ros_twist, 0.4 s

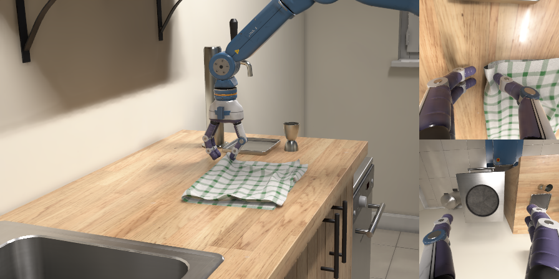R 533 -233 1334, 0 0 -100, 0 100 0, 126, tips 0 -75 146, 12 74 147, -12 74 147. L 654 336 941, 0 0 -100, -100 1 0, 30, tips 0 16 146, 12 -31 147, -12 -31 146. Camera 76 1709 1340, 40 -88 -23, -91 -41 -4

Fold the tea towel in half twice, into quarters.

right_twist: {linear: {x: 0.000, y: 0.000, z: 0.000}, angular: {x: 0.00, y: 0.00, z: 0.00}}
right_gripper: {position: 0.126}
right_thumb: {thumb_x: 0.000, thumb_y: 0.000, thumb_z: 0.000}
right_index: {index_x: 0.000, index_y: 0.000, index_z: 0.000}
right_middle: {middle_x: 0.000, middle_y: 0.000, middle_z: 0.000}
left_twist: {linear: {x: -0.027, y: -0.022, z: 0.058}, angular: {x: 0.05, y: 0.00, z: 0.01}}
left_gripper: {position: 0.029}
left_thumb: {thumb_x: 0.000, thumb_y: 0.000, thumb_z: 0.000}
left_index: {index_x: 0.000, index_y: 0.000, index_z: 0.000}
left_middle: {middle_x: 0.000, middle_y: 0.000, middle_z: 0.000}
